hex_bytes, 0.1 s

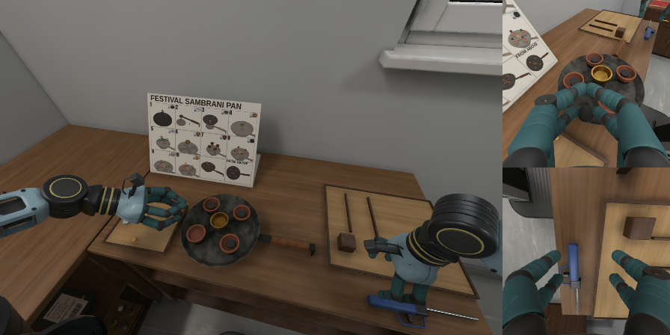R 300 477 143, 0 100 0, 17 0 99, 66, tips 19 -41 132, 19 41 131, -19 41 131, -19 -41 131. L -190 438 290, 80 55 25, 29 0 -96, 0, tips 19 6 131, 19 -6 132, -19 -18 131, -19 17 131. Base. Head 12 45. Camera 582, 0 71 71, 100 0 0

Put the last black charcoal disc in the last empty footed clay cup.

80080080080080080069380080080080080080080080080080080080083588A87377C7FD849FFF800800800800800800800800800800800800800800800800800
